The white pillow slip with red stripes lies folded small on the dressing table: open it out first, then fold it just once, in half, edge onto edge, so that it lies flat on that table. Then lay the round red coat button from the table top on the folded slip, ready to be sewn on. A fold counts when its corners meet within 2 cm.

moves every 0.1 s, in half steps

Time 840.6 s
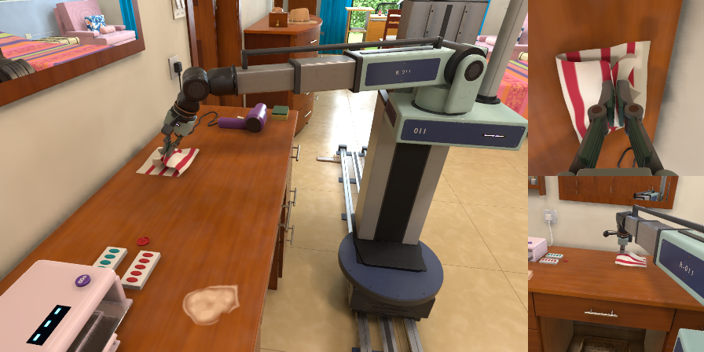C531 R432608465450586507414450511002e484558466

R577482488507500550500
R589490485508500551500
R598498485507500550500
R603510484507500550500
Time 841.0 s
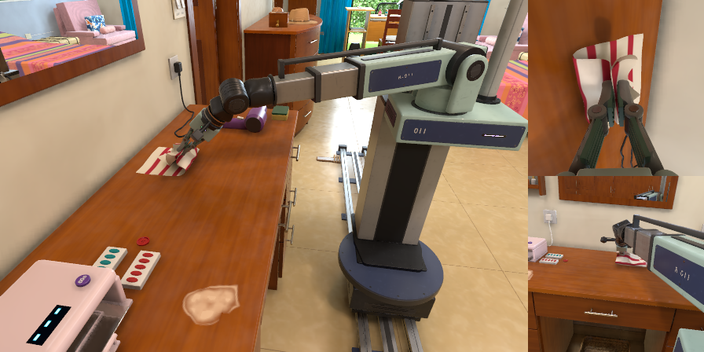C531 R445606464429569511431428509002e509564464

R603518484507498547500
R596530484506498536500
R590540483504498526500
R582548485502500515500
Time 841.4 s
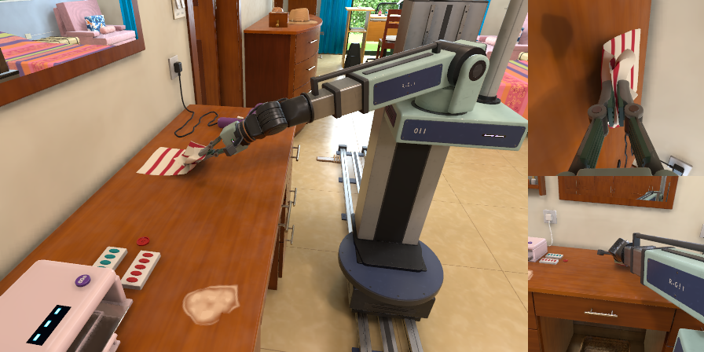C531 R460610461415552512448415506002e532575462

R574554488502500511500
R560548491
R542538493500500504500
R526522496
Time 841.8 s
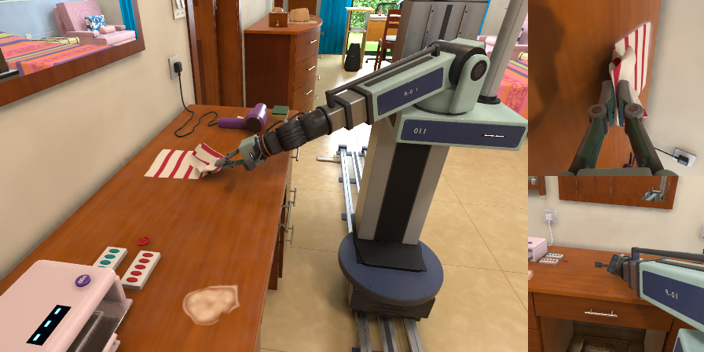C531 R471618460413548513453412505002e543583461

hold
hold
hold
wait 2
R500500500500498500519
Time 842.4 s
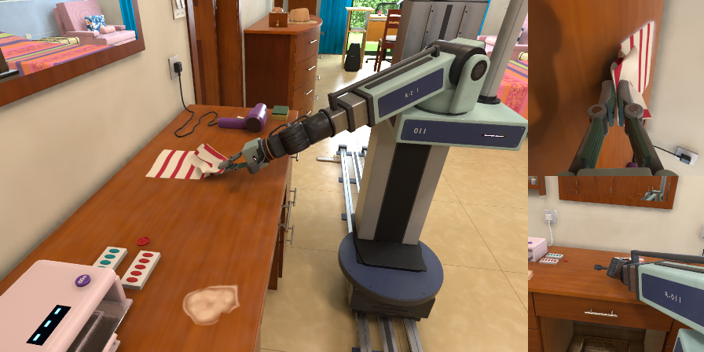C531 R472619459413547513453412505002e544585461

hold
hold
R503498501500500500507
R518492499
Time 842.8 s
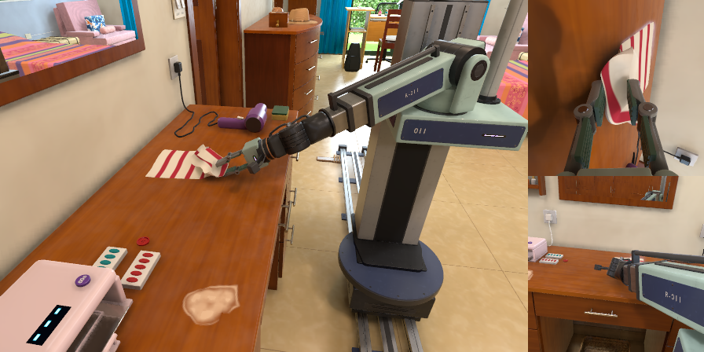C531 R472619459413547512453412505025e544584461

R535480495500502500505
R553462491
R560444491
R546424503501500497500
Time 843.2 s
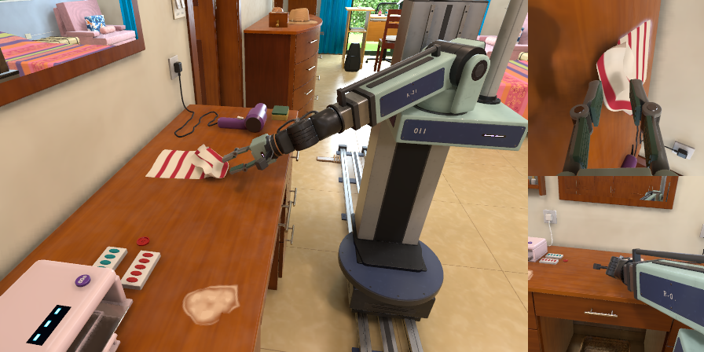C531 R479614458413547513453412505030e551580461

R526414512499498491500
R504428521501494478500
R491452524501492467500
R482474525500488458500
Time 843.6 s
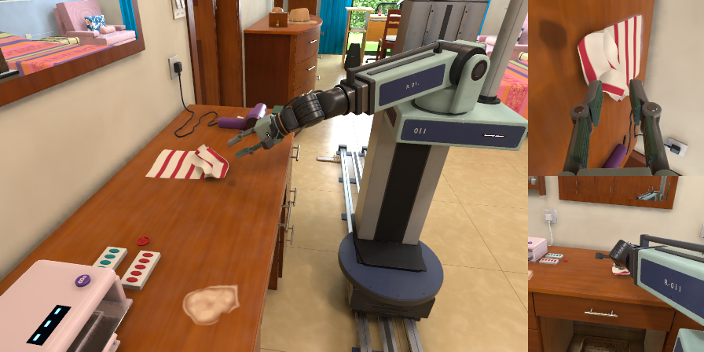C531 R482603461417555512445417504030e552567464

R477484528500488453500
R474486530499486452500
R470488532499486452500
R470488535499486452500
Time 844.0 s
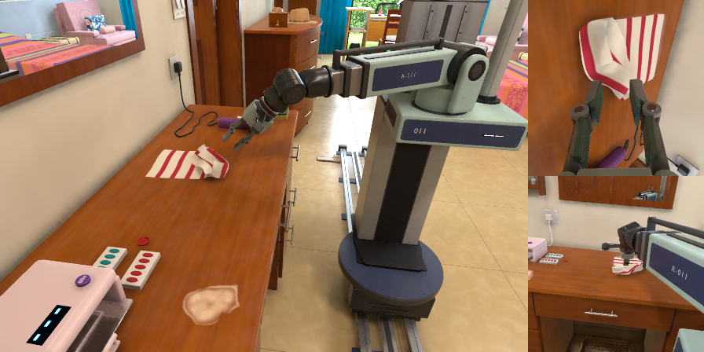C531 R478600466433574507425433500030e540557469

R468490536500488453500
R468490536500488453500
R468490536499488452500
R468490536500488451500
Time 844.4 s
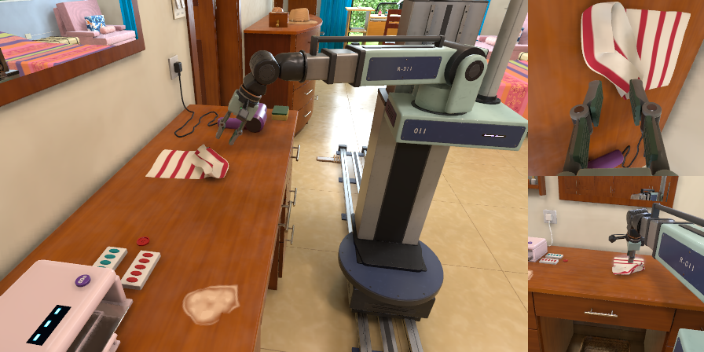C531 R473599471454589503411454495030e524549475

R469490538500488451500
R468490536500488451500
R468490536500488453500
R471492534499488456500
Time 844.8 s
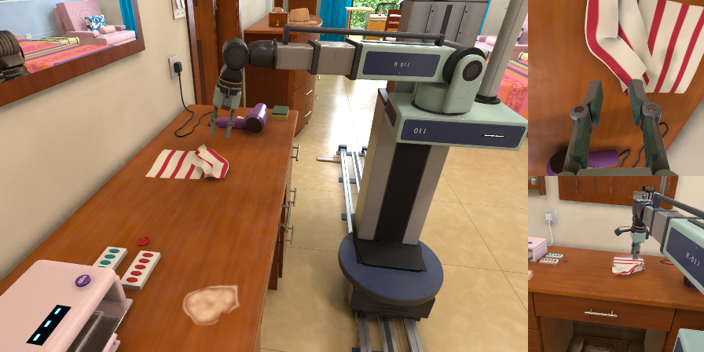C531 R468597477479598501403479488030e505543480

R474494530499490461500
R481496523500492469500
R486496516501496478500
R492498510
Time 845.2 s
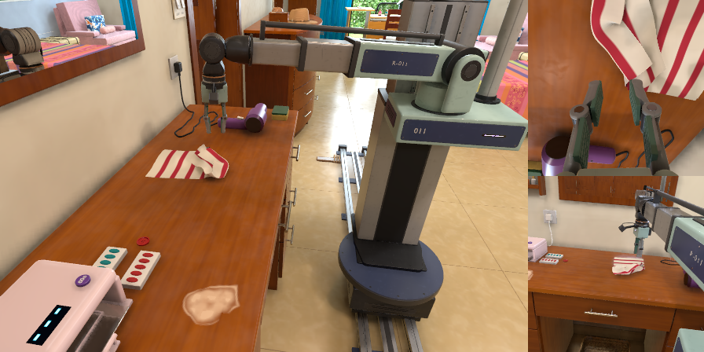C531 R464596481498600500401498483030e491541484

hold
R498500501
hold
hold
R489512497499498498497
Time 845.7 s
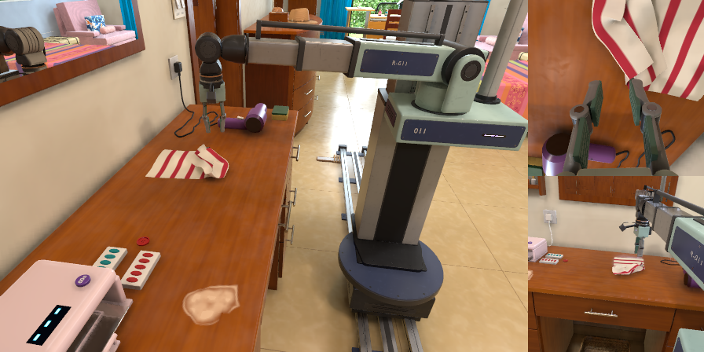C531 R464596482500600500401500483030e489541484

R476528496501498497500
R454552493500496496500
R435572490501496495483
R427586488500496493500
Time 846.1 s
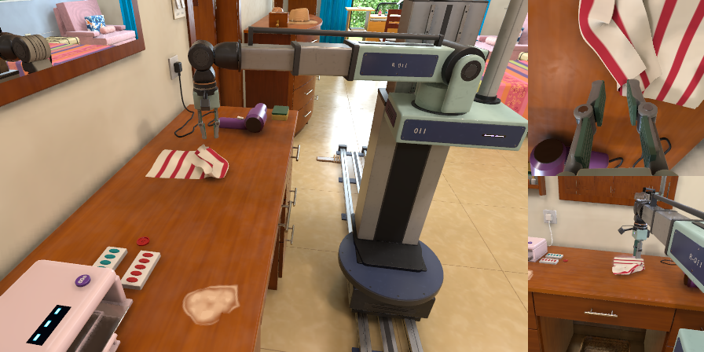C531 R460601481502600500402502482024e482547483

R430592489500496493500
R450586491501496495500
R471578494
R489560497
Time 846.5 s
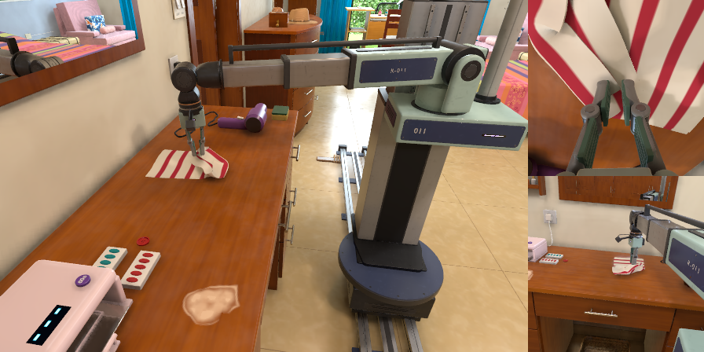C531 R450615479505600501402505480013e471559481

R497544499
R498524501
R500512500
hold
